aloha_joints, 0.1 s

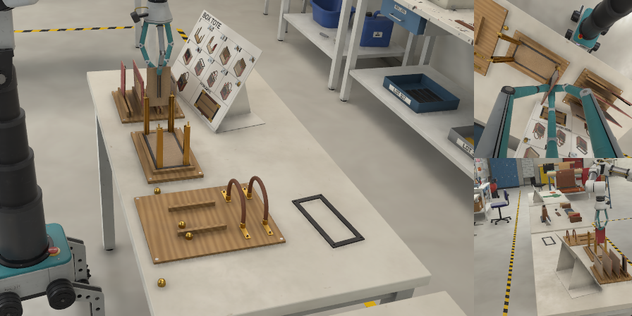R joints 115 45 -121 112 -79 75 158, 430 -160 224, 0 -5 -100, 12 99 -5, 2, tips 0 -14 197, 4 -1 199, -3 -1 199. Torso joints 480. Base. Camera -89 -1647 909, 41 75 -53, 90 -43 8
[2.012, 0.787, -2.112, 1.962, -1.386, 1.305, 2.760, 0.01, 0.000, -0.014, 0.197, 0.004, -0.001, 0.199, -0.003, -0.001, 0.199, 0.480, 0.000, 0.000, 0.000]

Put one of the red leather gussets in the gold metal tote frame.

[2.003, 0.785, -2.115, 1.961, -1.396, 1.297, 2.763, 0.12, 0.000, 0.000, 0.193, -0.022, -0.013, 0.187, 0.022, -0.013, 0.186, 0.480, 0.000, 0.000, 0.000]
